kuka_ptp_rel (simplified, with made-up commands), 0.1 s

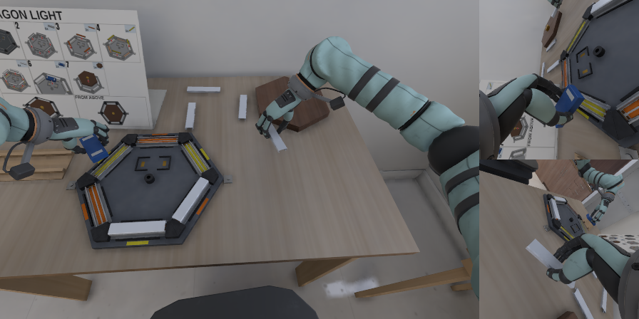R joints 64 50 -44 81 134 -96 -37, 524 -160 73, 2 3 -100, -21 98 3, 21, tips 13 23 104, 18 56 105, 4 57 105. L joints 36 63 -18 111 92 -79 -1, 518 274 89, 25 16 -96, -54 84 0, 31, tips 12 -17 104, 18 -61 105, 3 -61 105. Torso joints 231. Base. Head -8 46. Camera 145 -11 496, 58 -10 -81, -14 -99 2

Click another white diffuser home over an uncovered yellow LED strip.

R: PTP_REL {A1 1.18, A2 -2.17, A3 -0.83, A4 -0.05, A5 -1.22, A6 0.57, A7 0.75}
R: GRIP(6.0)
L: GRIP(16.3)
